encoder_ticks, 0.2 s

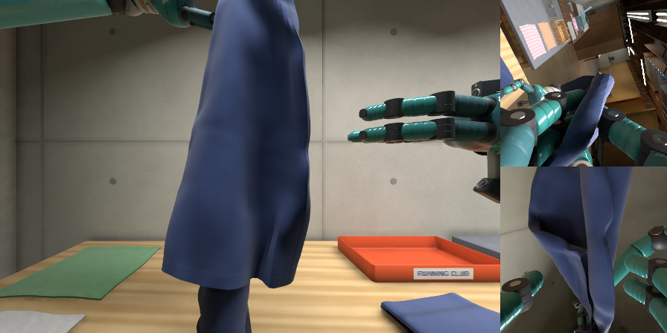R joints 30 77 -19 119 -22 28 16, 437 -149 360, 35 94 0, -94 35 0, 70, tips 0 -44 146, 12 43 146, -12 43 146. L joints 93 48 -34 69 -40 71 -64, 501 13 584, -9 -98 -17, -35 -13 93, 0, tips 0 11 146, 12 -4 147, -12 -4 147. Torso joints 486. Base. Head 0 0. Camera 198 0 315, 100 0 0, 0 -100 0
2390,2929,1833,3406,1796,2372,2231,70,0,-44,146,12,43,146,-12,43,146,3108,2591,1663,2830,1588,2861,1323,0,0,11,146,12,-4,147,-12,-4,147,486,0,0,2048,2048,2049

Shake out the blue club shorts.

2384,2890,1844,3386,1781,2392,2186,64,0,-40,146,12,40,146,-12,40,146,3109,2591,1663,2828,1588,2862,1324,0,0,-21,126,12,22,132,-12,20,132,486,0,0,2048,2048,2051
